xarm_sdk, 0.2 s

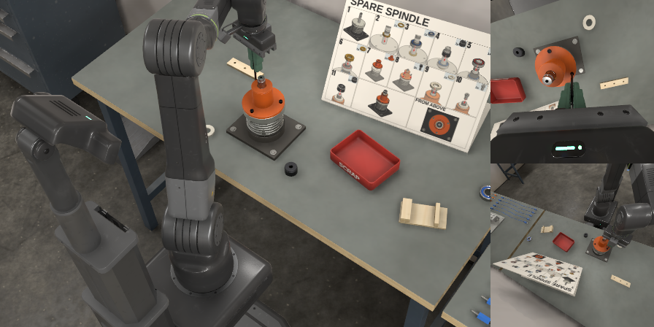R 493 166 202, -1 1 -100, 16 99 0, 4. Base. Camera -405 -671 1349, 43 45 -78, 64 -77 -9
arm.set_servo_cartesian([492.7, 166.4, 201.7, 179.7, -0.7, 170.7])
arm.set_gripper_position(34)
base.move(0.0, 0.0, 0.0)

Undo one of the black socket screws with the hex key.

arm.set_servo_cartesian([491.9, 164.1, 201.9, 179.9, -0.7, 141.2])
arm.set_gripper_position(1)
